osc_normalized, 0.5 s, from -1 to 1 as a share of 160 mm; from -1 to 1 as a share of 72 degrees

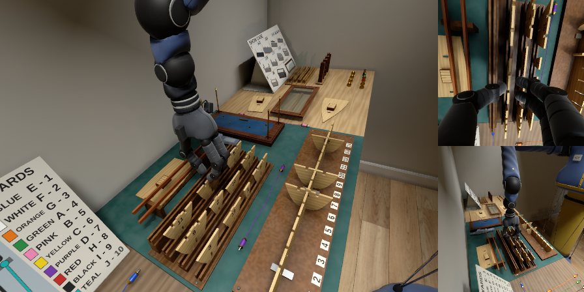R 783 -25 129, -11 2 -99, -97 20 11, 16, tips 0 -20 177, 15 18 178, -15 19 178. Base. Camera 571 338 509, 34 -73 -59, -93 -34 -12

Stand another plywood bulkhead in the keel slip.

[-0.004, 0.000, -0.039, 0.000, 0.000, 0.000, 0.78, 0.000, 0.000, 0.000, 0.000, 0.000, 0.000, 0.000, 0.000, 0.000, 0.000, 0.000, 0.000]
